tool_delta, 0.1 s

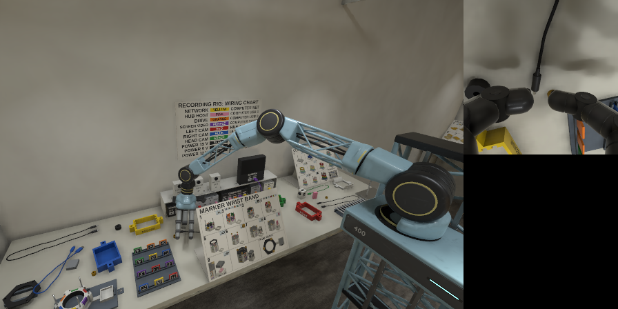R -214 783 913, -11 98 -17, 24 -13 -96, 14, tips 0 -20 158, 30 123 159, 0 18 160, -30 122 159. Base. Camera 1636, 2 39 92, 100 -5 0

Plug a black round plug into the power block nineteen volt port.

R505496524500500500500t500499500i500502498m500500500r500504497 B500500500
